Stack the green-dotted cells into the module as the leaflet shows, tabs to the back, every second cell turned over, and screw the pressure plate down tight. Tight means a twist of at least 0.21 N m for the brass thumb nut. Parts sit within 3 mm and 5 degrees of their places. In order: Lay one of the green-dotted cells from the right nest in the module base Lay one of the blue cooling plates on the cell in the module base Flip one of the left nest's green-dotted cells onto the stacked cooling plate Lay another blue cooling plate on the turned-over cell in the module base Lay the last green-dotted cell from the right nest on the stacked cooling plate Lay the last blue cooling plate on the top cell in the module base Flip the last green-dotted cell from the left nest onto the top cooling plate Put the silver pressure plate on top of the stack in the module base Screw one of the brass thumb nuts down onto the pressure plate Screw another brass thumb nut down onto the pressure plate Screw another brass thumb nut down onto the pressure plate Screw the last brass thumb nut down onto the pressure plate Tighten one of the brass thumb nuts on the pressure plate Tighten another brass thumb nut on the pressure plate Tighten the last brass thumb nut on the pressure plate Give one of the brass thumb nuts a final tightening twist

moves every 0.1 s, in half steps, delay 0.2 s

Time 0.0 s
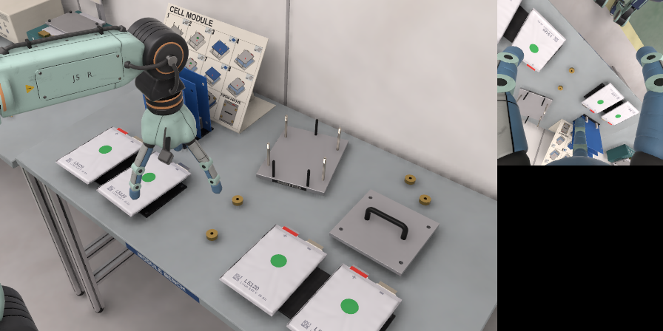C541 R462655424500600500410500543142t500418647i571541647m429541647e392592371

hold
B503501502
B512503508
B524506515
B536509522
B546512528
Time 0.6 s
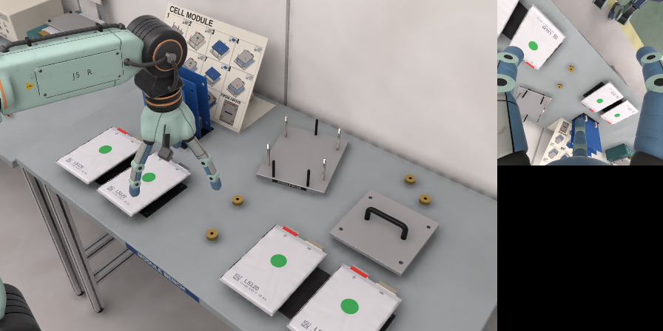C541 R461655429500600501409500541142t500418647i571541647m429541647e393592376

B554515532
B559516536
B560517538
B560517538
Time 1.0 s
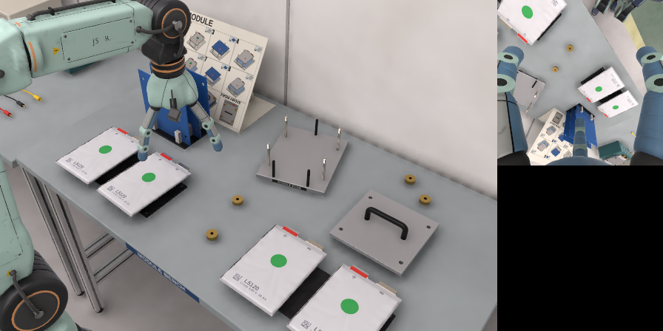C541 R459655459500600500405500532142t500418647i571541647m429541647e396592399

B558516536
B554515533
B547513529
B537510523
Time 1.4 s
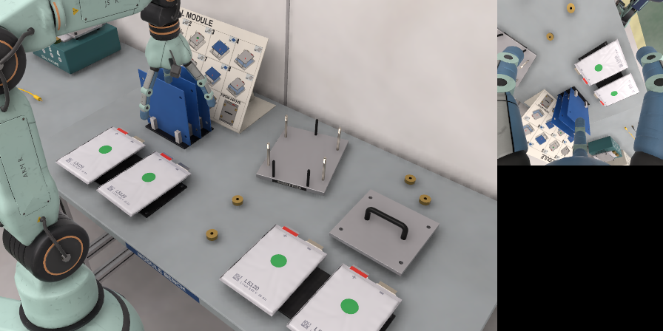C541 R452655493500600500402500521142t500418647i571541647m429541647e397592426

B527507517
B516504510
hold
hold
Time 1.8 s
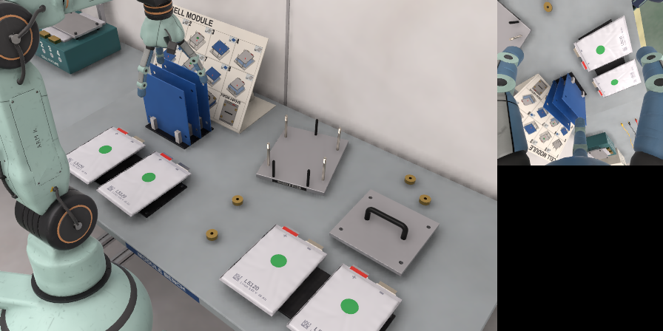C541 R448655509500600500401500516142t500418647i571541647m429541647e396592439

hold
hold
hold
hold
